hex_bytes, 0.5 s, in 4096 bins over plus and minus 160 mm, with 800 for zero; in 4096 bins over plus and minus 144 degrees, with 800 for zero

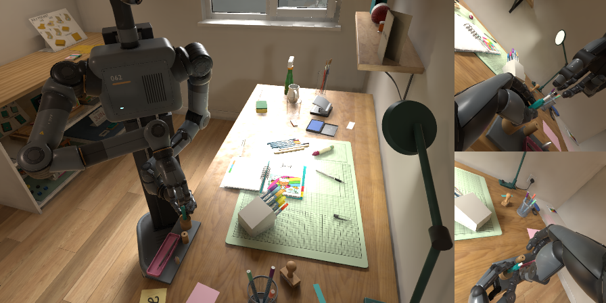R -187 694 714, 1 100 0, 43 -1 -90, 40, tips 17 19 124, 26 75 124, 6 75 125, -13 40 66. L -190 778 722, 21 0 -98, -98 1 -21, 7, tips 17 -34 123, 25 -58 124, 6 -58 124, -14 -43 56. Base. Camera 863, -3 59 81, 100 5 0

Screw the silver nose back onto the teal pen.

6D3A027BA8027FD61F95C800800800800800800800800800800800800800800800800800800FFF800800800800800800800800800800800800800800800
